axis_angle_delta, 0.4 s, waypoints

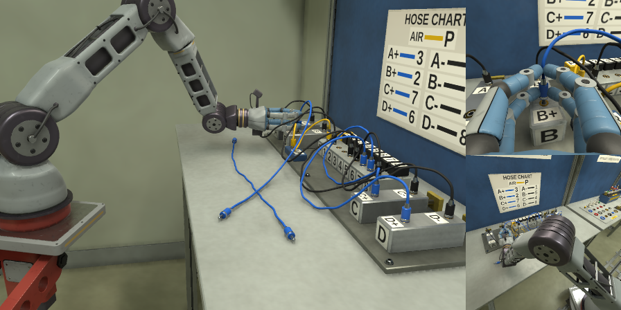R 800 -573 101, 17 -99 -2, -99 -17 1, 0, tips 18 -8 148, 18 8 148, -18 12 147, -18 -12 147. Base. Camera -469 -620 402, 93 18 -32, 19 -98 0

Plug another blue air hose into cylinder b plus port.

position: 0.0 0.1 -0.4; rotation: 0.80 -0.29 -0.53 0.5; thumb: 0.0 2.8 -1.7; index: 0.0 -3.7 -2.6; middle: 0.0 -3.5 -2.2; ring: 0.0 3.6 -2.2
base: -0.1 0.0 0.0
